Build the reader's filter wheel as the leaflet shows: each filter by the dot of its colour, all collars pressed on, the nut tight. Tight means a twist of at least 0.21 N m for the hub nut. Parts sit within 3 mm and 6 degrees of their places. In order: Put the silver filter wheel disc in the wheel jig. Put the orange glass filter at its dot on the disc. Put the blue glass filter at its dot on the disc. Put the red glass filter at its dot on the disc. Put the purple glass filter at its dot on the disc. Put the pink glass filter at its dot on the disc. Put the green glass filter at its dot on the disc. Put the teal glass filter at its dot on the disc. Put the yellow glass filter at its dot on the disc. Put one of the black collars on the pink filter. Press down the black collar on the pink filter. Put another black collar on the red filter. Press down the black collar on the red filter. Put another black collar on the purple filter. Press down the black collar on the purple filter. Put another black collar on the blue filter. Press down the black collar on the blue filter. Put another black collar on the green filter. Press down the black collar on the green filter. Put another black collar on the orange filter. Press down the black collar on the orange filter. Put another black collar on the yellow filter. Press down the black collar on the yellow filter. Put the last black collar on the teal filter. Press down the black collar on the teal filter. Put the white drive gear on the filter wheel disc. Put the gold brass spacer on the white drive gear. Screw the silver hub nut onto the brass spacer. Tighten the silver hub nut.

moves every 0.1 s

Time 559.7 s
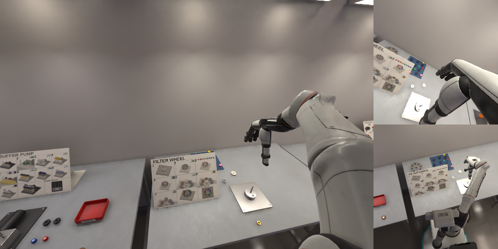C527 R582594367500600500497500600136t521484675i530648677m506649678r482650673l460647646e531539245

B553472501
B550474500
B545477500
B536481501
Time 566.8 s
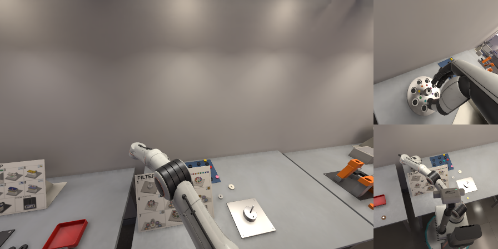C527 R450684418500600500580500560046t521533677i534600678m509600678r486557594l470556585e490586318

R505513505t501506499i500496499m500497499r500500498l501500498
R506520505t500502500i500498500m500499500r500499500l501500500
R505521504m500499500r500500501
R503517502r500500501l500500501
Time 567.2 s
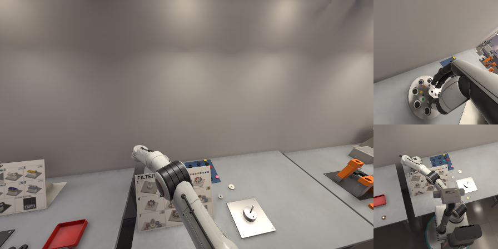C527 R452692420500600499580500560041t522536676i534598678m509598678r486557594l470555584e489590320

R502513500
R501506499
hold
hold
Rt500503500i500496500m500498500
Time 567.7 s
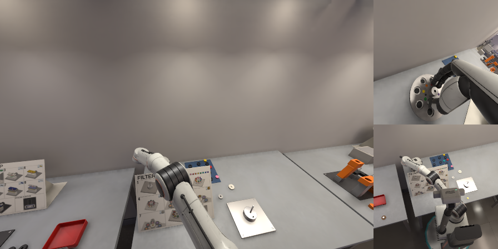C527 R452696420500600500580500560041t521535677i534598678m509598678r486557594l470555585e489592321

Rt500505500i500494500m500496500
Rt500505500i500494500m500496500
Rt500505500i500494500m500496500
Rt500504500i500494500m500496500
